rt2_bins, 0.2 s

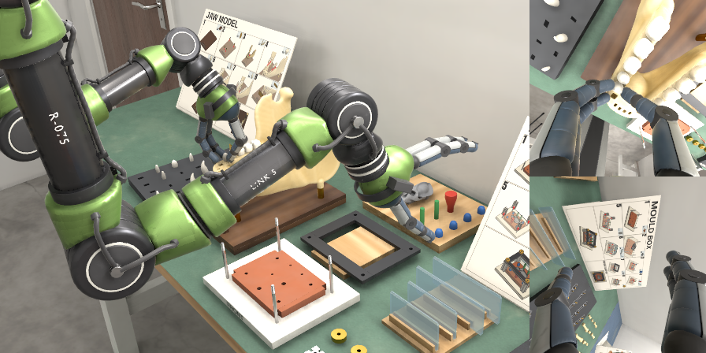R 585 -335 262, 86 -18 -48, 49 -1 87, 126, tips 0 -75 146, 12 74 147, -12 74 147. L 508 191 150, 0 0 -100, 51 -86 0, 10, tips 0 12 145, 12 -12 144, -12 -18 146. Base. Camera -93 -938 809, 45 74 -49, 82 -57 -10

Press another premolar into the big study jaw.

0 128 128 128 128 128 128 0 128 128 128 128 128 128 128 128 128 128 127 130 128 128 128 241 128 131 128 128 125 129 128 128 128 128 128 128
